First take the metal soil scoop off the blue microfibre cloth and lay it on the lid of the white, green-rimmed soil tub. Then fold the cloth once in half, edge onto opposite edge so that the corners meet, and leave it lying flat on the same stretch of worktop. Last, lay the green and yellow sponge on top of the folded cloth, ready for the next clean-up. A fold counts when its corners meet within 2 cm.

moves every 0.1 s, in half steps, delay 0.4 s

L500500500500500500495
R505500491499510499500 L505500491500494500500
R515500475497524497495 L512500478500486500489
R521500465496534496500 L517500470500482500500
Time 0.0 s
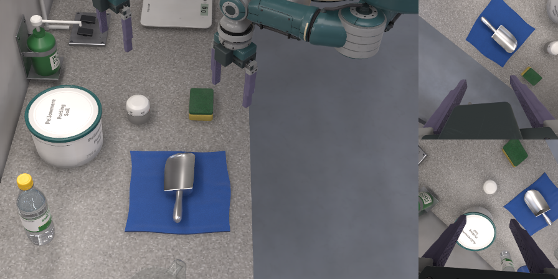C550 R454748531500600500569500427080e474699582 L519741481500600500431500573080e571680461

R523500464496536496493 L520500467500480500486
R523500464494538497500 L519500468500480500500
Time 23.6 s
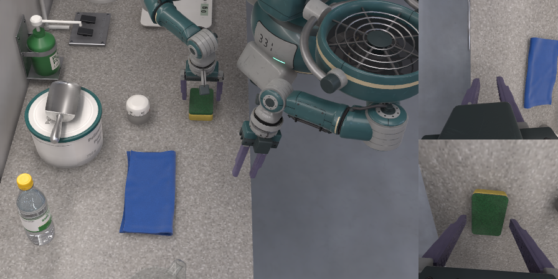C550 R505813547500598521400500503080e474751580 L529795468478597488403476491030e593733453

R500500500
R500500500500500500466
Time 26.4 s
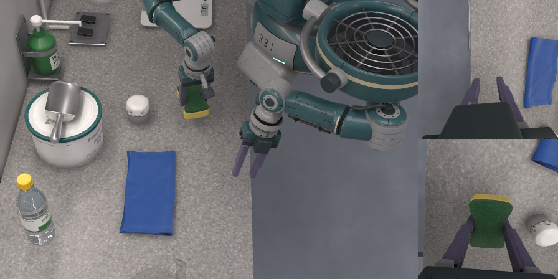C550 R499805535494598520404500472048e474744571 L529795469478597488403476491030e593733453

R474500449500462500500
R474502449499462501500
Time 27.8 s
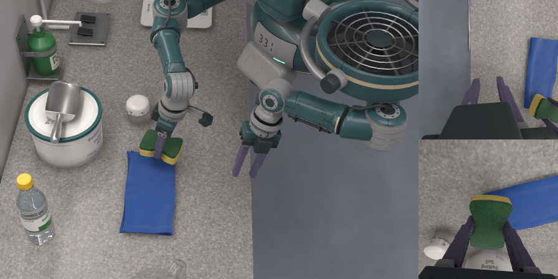C550 R479807496481598507468500405047e486743547 L529795468478597488403476491030e593733453

R489538476499484501500
R497536492
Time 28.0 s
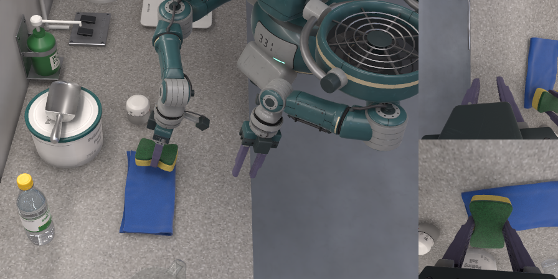C550 R477808491480598504481501402047e489744544 L529795469478597488403476491030e593733453

R500524497
hold
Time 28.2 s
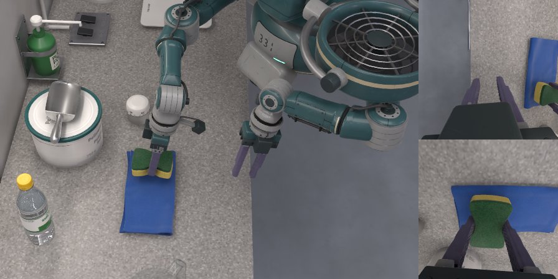C550 R474810486480598502494500400047e493745540 L529795468478597488403476491030e593733453

R501502499
hold
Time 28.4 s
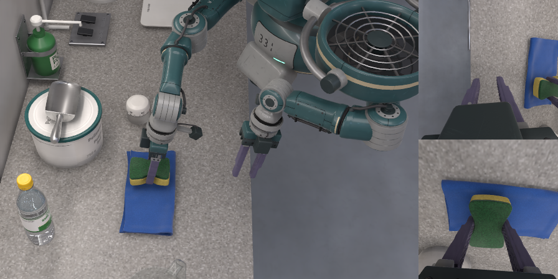C550 R473814483480598500501500400047e497747537 L529795468478597488403476491030e593733453

hold
R500500500500500500532
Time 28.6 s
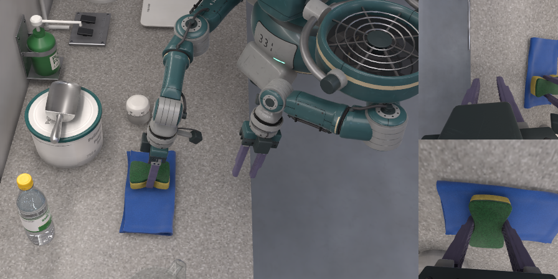C550 R473817483480598500501500400047e498749536 L529795469478597488403476491030e593733453

hold
hold
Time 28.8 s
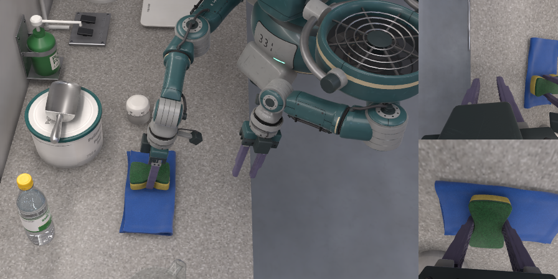C550 R473817483480598500501500400047e499749536 L529795468478597488403476491030e593733453

hold
hold
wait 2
